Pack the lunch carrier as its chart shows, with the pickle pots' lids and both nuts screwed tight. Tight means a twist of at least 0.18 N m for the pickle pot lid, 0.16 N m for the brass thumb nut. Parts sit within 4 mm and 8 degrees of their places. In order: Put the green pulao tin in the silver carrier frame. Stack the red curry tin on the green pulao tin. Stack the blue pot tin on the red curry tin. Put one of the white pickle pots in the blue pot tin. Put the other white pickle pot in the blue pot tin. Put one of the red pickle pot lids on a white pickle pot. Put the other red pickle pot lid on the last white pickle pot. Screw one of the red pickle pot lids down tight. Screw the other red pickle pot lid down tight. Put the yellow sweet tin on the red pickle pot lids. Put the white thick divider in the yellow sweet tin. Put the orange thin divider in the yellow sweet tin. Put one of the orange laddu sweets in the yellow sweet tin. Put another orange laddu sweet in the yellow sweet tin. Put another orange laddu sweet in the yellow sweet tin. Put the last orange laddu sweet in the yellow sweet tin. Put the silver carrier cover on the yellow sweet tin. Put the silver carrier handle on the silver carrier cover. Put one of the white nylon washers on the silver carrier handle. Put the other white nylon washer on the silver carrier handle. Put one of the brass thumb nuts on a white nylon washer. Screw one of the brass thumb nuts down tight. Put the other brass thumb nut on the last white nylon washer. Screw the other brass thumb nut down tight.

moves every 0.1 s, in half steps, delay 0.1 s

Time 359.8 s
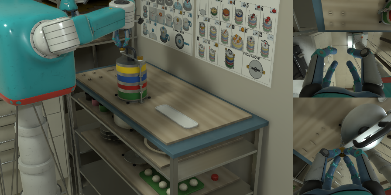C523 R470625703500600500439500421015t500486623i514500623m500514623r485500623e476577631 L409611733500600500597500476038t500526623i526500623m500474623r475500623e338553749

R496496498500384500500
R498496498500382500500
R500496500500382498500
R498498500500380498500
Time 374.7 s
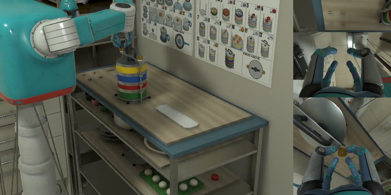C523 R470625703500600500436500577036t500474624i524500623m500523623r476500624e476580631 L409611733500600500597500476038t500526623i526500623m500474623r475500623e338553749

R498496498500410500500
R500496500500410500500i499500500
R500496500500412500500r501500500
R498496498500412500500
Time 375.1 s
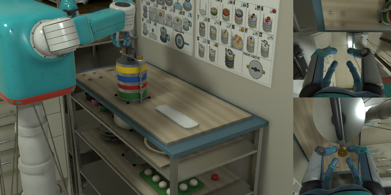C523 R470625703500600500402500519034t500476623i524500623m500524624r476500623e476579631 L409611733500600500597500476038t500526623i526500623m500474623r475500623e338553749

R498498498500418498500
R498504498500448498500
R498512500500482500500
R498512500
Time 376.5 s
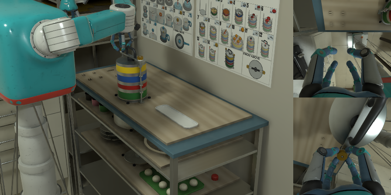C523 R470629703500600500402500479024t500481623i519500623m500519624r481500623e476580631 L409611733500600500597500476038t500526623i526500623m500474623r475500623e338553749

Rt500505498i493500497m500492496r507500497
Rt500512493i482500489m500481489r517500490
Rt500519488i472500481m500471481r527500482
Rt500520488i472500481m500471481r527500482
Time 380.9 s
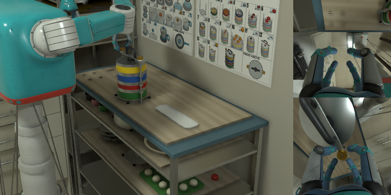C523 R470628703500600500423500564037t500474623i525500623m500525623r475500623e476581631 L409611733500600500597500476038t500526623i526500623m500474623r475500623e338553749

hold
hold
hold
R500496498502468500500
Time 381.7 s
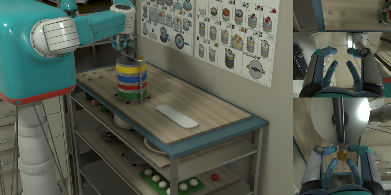C523 R470629703500600500401500515037t500474623i526500623m500525623r475500623e476581631 L409611733500600500597500476038t500526623i526500623m500474623r475500623e338553749

R498496500500426500500
R500496500500454498500
hold
R498496498
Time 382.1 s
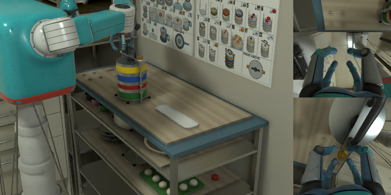C523 R470629703500600500402500479037t500474623i526500623m500525623r475500623e476581631 L409611733500600500597500476038t500526623i526500623m500474623r475500623e338553749

hold
hold
Rt500503500i496500500m500497500r504500500
Rt500511500i489500500m500489500r512500500
Ri489500500m500489500
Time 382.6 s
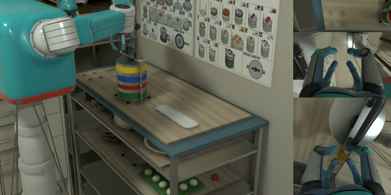C523 R470629703500600500402500479032t500477623i523500623m500523623r478500623e476581631 L409611733500600500597500476038t500526623i526500623m500474623r475500623e338553749

Rt500502500i496500499m500496499r504500499
Rt500507496i487500494m500488494r513500493
Rt500515491i477500486m500478486r523500485
Rt500520488i471500481m500472482r529500481
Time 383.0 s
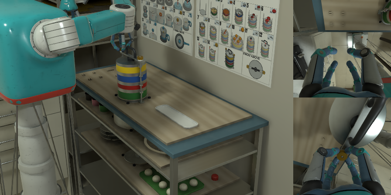C523 R470629703500600500402500479020t500483622i517500622m500517622r483500622e476581631 L409611734500600500597500476038t500526623i526500623m500474623r475500623e338553749

Rt500518490
Rt500517490i473500482m500474483
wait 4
R498492500
hold
hold
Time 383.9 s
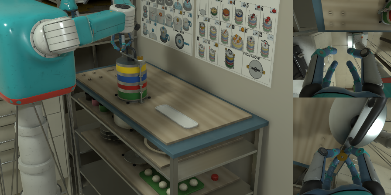C523 R470629703500600500402500479018t500484622i517500622m500516622r484500622e476581631 L409611733500600500597500476038t500526623i526500623m500474623r475500623e338553749

R498492500502540500500
R498492500502578500500
R498492500500584500500
R498492500500578500500
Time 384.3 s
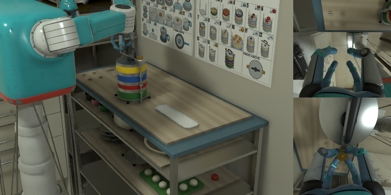C523 R470629703500600500403500523018t500484622i517500622m500516622r484500622e476581631 L409611733500600500597500476038t500526623i526500623m500474623r475500623e338553749

R498492500502572500500
R498492500502568500500
R498492500500542500500
hold
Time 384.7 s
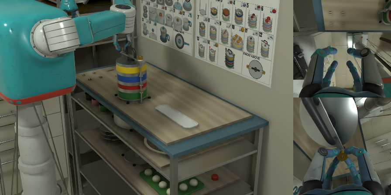C523 R470629703500600500423500564018t500484622i517500622m500516622r484500622e476581631 L409611733500600500597500476038t500526623i526500623m500474623r475500623e338553749

hold
Rt500513493i479501487m500480488r521501488
Rt500504498i492500497m500493497r508500497
Rt500499500i501500500m500501500r499500500
Rt500498500i502500500m500502500r498500500
Rt500497500i503500500m500503500r497500500
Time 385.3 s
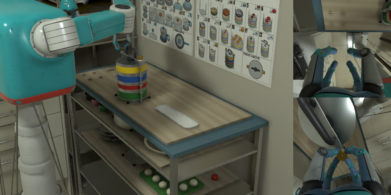C523 R470629703500600500423500564022t500482622i519500623m500518622r482500623e476581631 L409611733500600500597500476038t500526623i526500623m500474623r475500623e338553749

Rt500497500i503500500m500504500r496500500
R498496498t500494500i506500500m500506501r494500500
Ri505500500
Rt500496501m500504501r496500500
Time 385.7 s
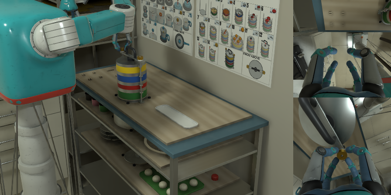C523 R470628703500600500423500564031t500477622i523500623m500522622r478500623e476581631 L409611733500600500597500476038t500526623i526500623m500474623r475500623e338553749

hold
Rm500502500
hold
Rm500501500
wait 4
R498498498
hold
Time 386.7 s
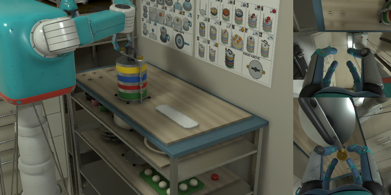C523 R470629703500600500423500564037t500474623i525500623m500525623r475500623e476581631 L409611733500600500597500476038t500526623i526500623m500474623r475500623e338553749

R500498500
hold
hold
R498494498500468500500
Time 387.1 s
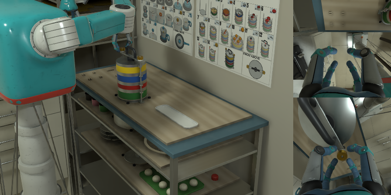C523 R470629703500600500423500564037t500474623i525500623m500525623r475500623e476581631 L409611733500600500597500476038t500526623i526500623m500474623r475500623e338553749

R498496498500434500500
R500496500500422500500
R498496500500420500500
R498496498500420500500
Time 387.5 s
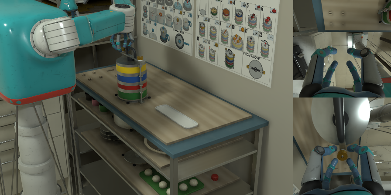C523 R470629703500600500401500515037t500474623i525500623m500525623r475500623e476580631 L409611733500600500597500476038t500526623i526500623m500474623r475500623e338553749

R498496498500426500500
R498496498500454500500
hold
hold
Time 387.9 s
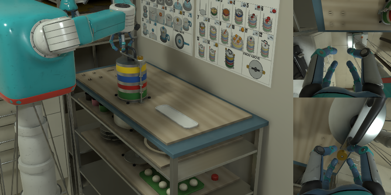C523 R470629703500600500402500479037t500474623i525500623m500525623r475500623e476580631 L409611733500600500597500476038t500526623i526500623m500474623r475500623e338553749

R500496500500500500500t500504500i497500500m500496500r503500500
Rt500512500i489500500m500488500r511500500
Ri489500500
R498496498t500503499i495500499m500495499r504500499
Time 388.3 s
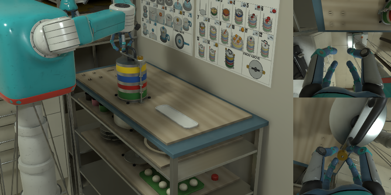C523 R470629703500600500402500479023t500482624i519500623m500519624r481500623e476580631 L409611733500600500597500476038t500526623i526500623m500474623r475500623e338553749

Rt500509495i487500494m500486493r513500494
Rt500517489i477500485m500476484r522500486
Rt500521487i473500482m500471481r526500483
Rm500472482
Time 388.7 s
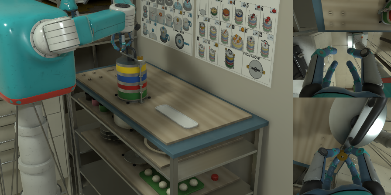C523 R470629703500600500402500479019t500484622i517500622m500517622r485500621e476580631 L409611734500600500597500476038t500526623i526500623m500474623r475500623e338553749

Rt500519489r524500485
R498494498
hold
R498494498500506500500e500504498
R498494498500540500500e500506498
R498494498500574500500
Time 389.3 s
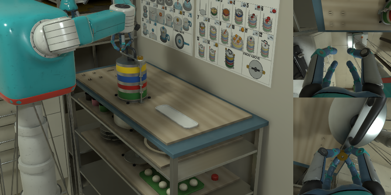C523 R470629703500600500400500492019t500484622i517500622m500517622r485500621e476581631 L409611734500600500597500476038t500526623i526500623m500474623r475500623e338553749

R498494498500584500500
R498494498500578498500
R498494498500572498500
R498494498502566500500
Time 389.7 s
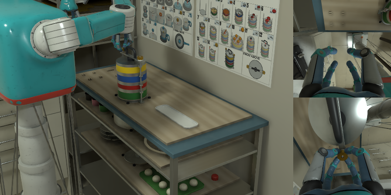C523 R470629703500600500413501549019t500484622i517500622m500517622r485500621e476581631 L409611734500600500597500476038t500526623i526500623m500474623r475500623e338553748

R498494498502542500500
hold
R498494500500502500500
hold
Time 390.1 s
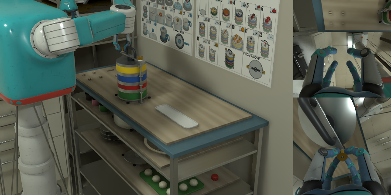C523 R470629703500600500423500564019t500484622i517500622m500517622r485500621e476581631 L409611733500600500597500476038t500526623i526500623m500474623r475500623e338553748

R498494500500502500500
hold
Rt500514493i480500489m500479488r518500490
Rt500505498i493500497m500492497r507500497
Rt500499500i501500500m500501500r499500500
Rt500498500i502500500m500502500r498500500
Rt500497500i503500500m500503500r497500500
Rt500497500i503500500m500504500r496500500
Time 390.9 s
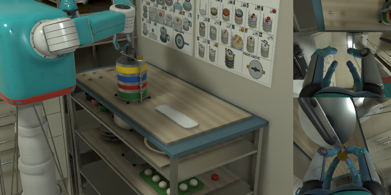C523 R470629703500600500423500564024t500481623i519500623m500519623r482500622e476581631 L409611733500600500597500476038t500526623i526500623m500474623r475500623e338553749

Rt500494500i506500500m500506500r494500501
R498496498r494500501
Rm500504500
hold
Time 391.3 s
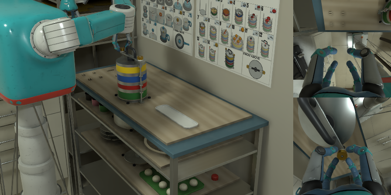C523 R470629703500600500423500564035t500476623i524500622m500524623r477500623e476581631 L409611733500600500597500476038t500526623i526500623m500474623r475500623e338553749

Rr498500500
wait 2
R498496498500466500500
R498494498500432500500
R498494498500422500500
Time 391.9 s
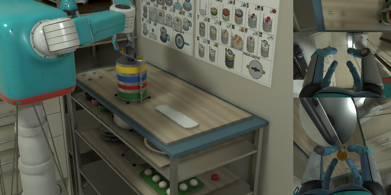C523 R470629703500600500413500550037t500475623i526500623m500525623r475500623e476581631 L409611733500600500597500476038t500526623i526500623m500474623r475500623e338553749

R498496500500422500500
R498496500500420500500
R498496498500426500500
R498496498500454500500
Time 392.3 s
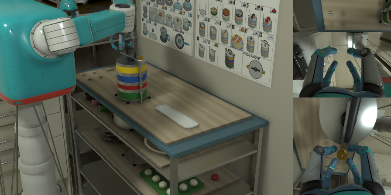C523 R470629703500600500400500492037t500475623i526500623m500525623r475500623e476580631 L409611733500600500597500476038t500526623i526500623m500474623r475500623e338553749

hold
hold
hold
Rt500508500i493500500m500493500r508500500
Rt500511500i489500500m500489500r511500500
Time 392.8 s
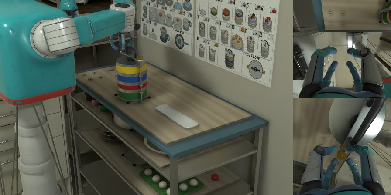C523 R470628703500600500402500479037t500475623i525500623m500525623r475500623e476580631 L409611733500600500597500476038t500526623i526500623m500474623r475500623e338553749

Rm500489500r511500500
Rt500503499i495500499m500495498r505500498
Rt500508495i489500494m500488493r512500493
Rt500516490i478500486m500478486r522500485
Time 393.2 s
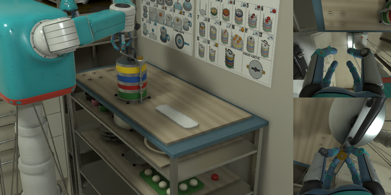C523 R470628703500600500402500479022t500482623i518500623m500518623r482500623e476580631 L409611733500600500597500476038t500526623i526500623m500474623r475500623e338553749

Rt500519488i474500483m500474483r526500482
Rt500513493i483500490m500483490r518500490
Rt500512494i484500491m500484491r517500491
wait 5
R498492498
hold
hold
R498492498500540500500t500512493i484499491r517499491
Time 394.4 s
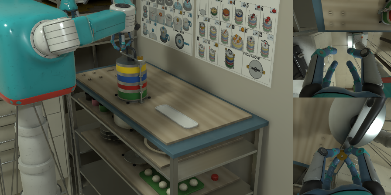C523 R470629703500600500402500480019t500483622i517500622m500516622r483500622e476580631 L409611734500600500597500476038t500526623i526500623m500474623r475500623e338553749

R498492498500578500500t500513493i482499490m500482490r518499490e498508502
R498492498500582500500t500515491i480499488m500479488r521499488
R498494498502576500500t500518490i477499486m500477486r523499486
R498494498500574500500t500518489i476499484m500476484r525499484
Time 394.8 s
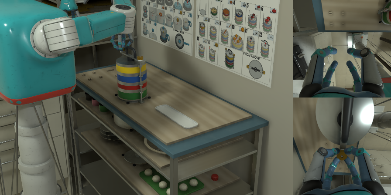C523 R470629703500600500404500529019t500483622i516500622m500516622r483500622e476582630 L409611734500600500597500476038t500526623i526500623m500474623r475500623e338553749

R498494498500570500500i476499484r525499484
R496494500500542500500i476499485r525499484
R498494498500516500500
hold
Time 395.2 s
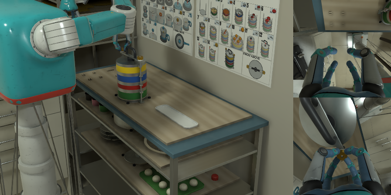C523 R470629703500600500423499563019t500484622i516500621m500516621r483500622e476582631 L409611733500600500597500476038t500526623i526500623m500474623r475500623e338553749

hold
Rt500513493i482499490m500482490r519499489
Rt500505498i493500497m500493497r507500497
Rt500499500i501500500m500501500r499500500
Rt500498500i502500500m500502500r498500500
Rt500497500i503500500m500503500r497500500
Rt500496500i504500500m500504500r497500500
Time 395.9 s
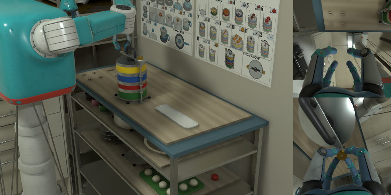C523 R470628703500600500423500564024t500481622i518500622m500518622r481500622e476581631 L409611733500600500597500476038t500526623i526500623m500474623r475500623e338553749

Rt500495500i505500500m500505500r495500500
Rt500495501i505500501m500505501r495500501
Ri504500501m500504501
Ri503500501m500503501
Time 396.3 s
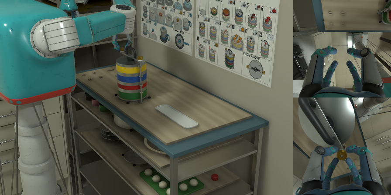C523 R470628703500600500423500564033t500476623i523500622m500523622r476500622e476581631 L409611733500600500597500476038t500526623i526500623m500474623r475500623e338553749

Rt500499500
Rr499500500
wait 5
R498498500
hold
hold
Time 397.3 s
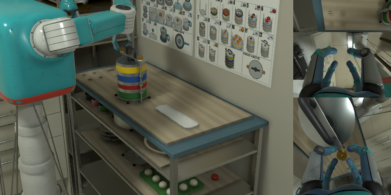C523 R470629703500600500423500564037t500475623i525500623m500525623r475500623e476582631 L409611733500600500597500476038t500526623i526500623m500474623r475500623e338553749

hold
R498474498
R500448498
R503428494
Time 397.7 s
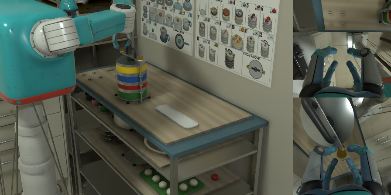C523 R470624703500600500423500564037t500475623i525500623m500525623r475500623e476579631 L409611733500600500597500476038t500526623i526500623m500474623r475500623e338553749

R503424486
R511440463500498500500
R522460438500494500500
R534476417500494500500e581488429
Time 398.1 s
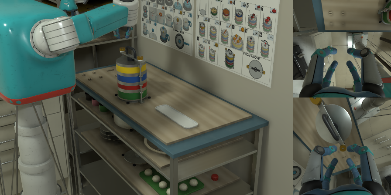C523 R473611695500600500422500563037t500475623i525500623m500525623r475500623e484573625 L409611734500600500597500476038t500526623i526500623m500474623r475500623e338553749

R537484405500494500500e582476413
R536488399500492502500e575480409
R536488397498492502500e563478405
R538488399498492502500e553478403
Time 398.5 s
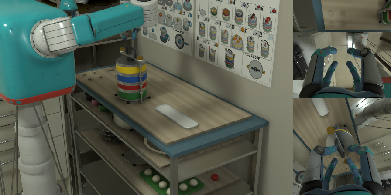C523 R481609674500600501419500558037t500475623i525500623m500525623r475500623e501569604 L409611733500600500597500476038t500526623i526500623m500474623r475500623e338553749

R538488399498492500500
R538488399500492500500
R538486399500492502500
R535488401498492502500
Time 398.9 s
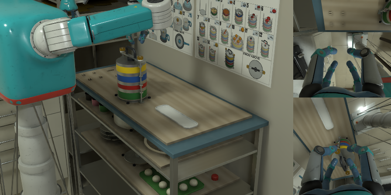C523 R490607652500600501415499553037t500475623i525500623m500525623r475500623e509567582 L409611733500600500597500476038t500526623i526500623m500474623r475500623e338553749

R533488409498494500500
R527488428498494500500
R519490450
R508494475
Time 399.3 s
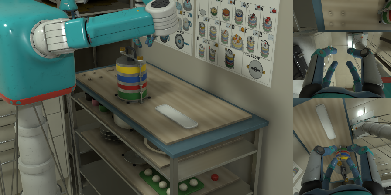C523 R496605636500600500413500549037t500475623i525500623m500525623r475500623e511567566 L409611733500600500597500476038t500526623i526500623m500474623r475500623e338553748

hold
hold
hold
hold
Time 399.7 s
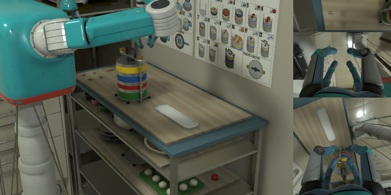C523 R496605635500600500413500550037t500475623i525500623m500525623r475500623e511567565 L409611733500600500597500476038t500526623i526500623m500474623r475500623e338553748

hold
hold
hold
hold
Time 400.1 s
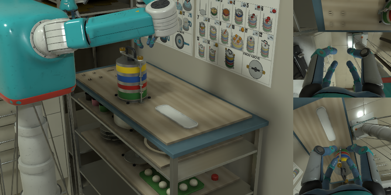C523 R496605635500600500413500550037t500475623i525500623m500525623r475500623e511567565 L409611733500600500597500476038t500526623i526500623m500474623r475500623e338553748

hold
hold
hold
hold
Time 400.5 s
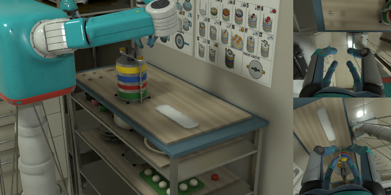C523 R496605635500600500413500550037t500475623i525500623m500525623r475500623e511567565 L409611733500600500597500476038t500526623i526500623m500474623r475500623e338553749

done
